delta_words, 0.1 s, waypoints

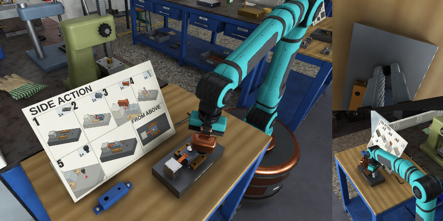R 143 546 485, 0 100 0, 96 0 -28, 12. Base. Camera 603, 2 64 77, 100 -3 0

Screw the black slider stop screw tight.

R down 1 away 1 cw 48 close 12
